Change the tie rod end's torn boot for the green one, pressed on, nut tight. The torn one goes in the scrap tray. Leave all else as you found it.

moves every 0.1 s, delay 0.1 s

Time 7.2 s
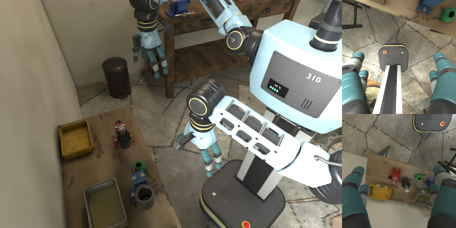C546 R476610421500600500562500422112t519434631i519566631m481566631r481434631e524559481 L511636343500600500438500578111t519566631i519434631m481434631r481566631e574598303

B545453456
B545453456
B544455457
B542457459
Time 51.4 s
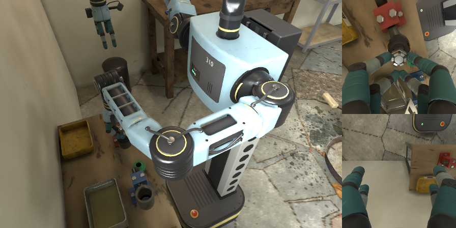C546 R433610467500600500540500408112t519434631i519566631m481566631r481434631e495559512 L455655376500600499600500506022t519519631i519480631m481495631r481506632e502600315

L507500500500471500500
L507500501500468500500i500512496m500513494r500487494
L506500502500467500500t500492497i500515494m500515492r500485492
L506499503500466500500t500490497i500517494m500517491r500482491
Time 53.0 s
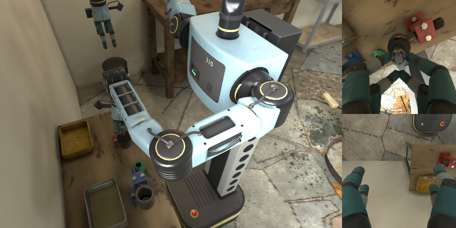C546 R433610467500600500540500408112t519434631i519566631m481566631r481434631e495559512 L459655381500600499500501600019t519517630i519482630m481495631r481506631e502603317

L501498505500466500500
L500499505500466500500
L499499505500466500500
L499499504500466501500
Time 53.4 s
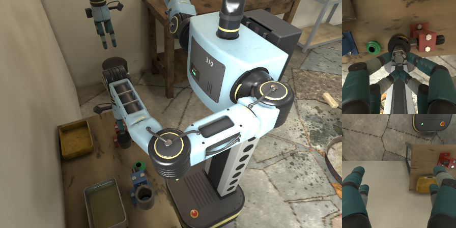C546 R433610467500600500540500408112t519434631i519566631m481566631r481434631e495559512 L459655382501600499467501594019t519517630i519482630m481495631r481506631e501604318

L499498504500466501500
L499498504500466501500
L498498504500465500500
L498498503500465500500
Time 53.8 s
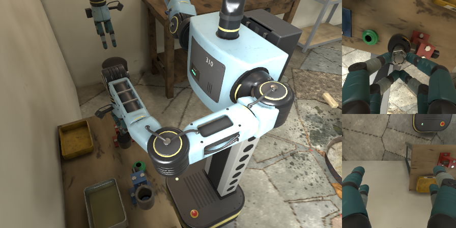C546 R433610467500600500540500408112t519434631i519566631m481566631r481434631e495559512 L458655384501600500434501575019t519518630i519482630m481495631r481506631e500605320

L498498503500466501500
L498498502500466501500
L497499502500466501500
L497499501500466500500
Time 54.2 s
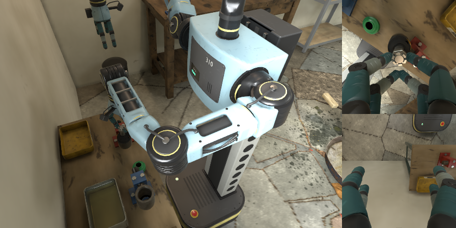C546 R433610467500600500540500408112t519434631i519566631m481566631r481434631e495559512 L457655385500600500411500545019t519518630i519483630m481495631r481506631e500605321

L497498501500466500500
L496498500500466500500
L496499500500466500500
L496499499499465501500
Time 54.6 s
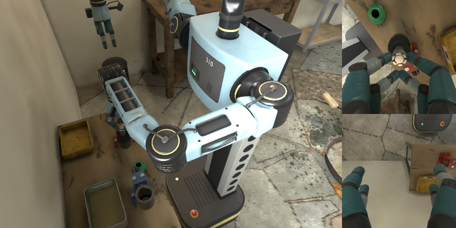C546 R433610467500600500540500408112t519434631i519566631m481566631r481434631e495559512 L455655385501600500400501508019t519518630i519483630m481495631r481506631e499606323

L496499499499465501500
L496498498500466500500
L496498498500466500500
L497498497500466500500e500507504
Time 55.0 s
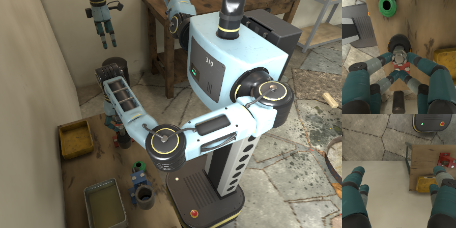C546 R433610467500600500540500408112t519434631i519566631m481566631r481434631e495559512 L453655385501600500406501465019t519518630i519483630m481495631r481506631e499607324

L497498497500466500500
L497499496500466500500
L497498496499466500500
L498498496499466501500
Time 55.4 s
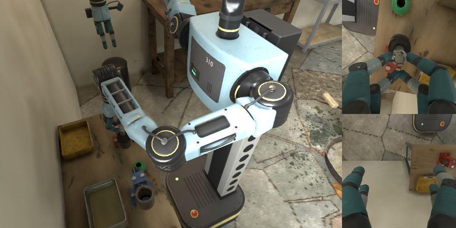C546 R433610467500600500540500408112t519434631i519566631m481566631r481434631e495559512 L452655384501600500423501436018t519518630i519483630m481495631r481506631e499609325

L499498496499466500500
L499498495500466500500
L500498495500466500500
L501498495500465500500
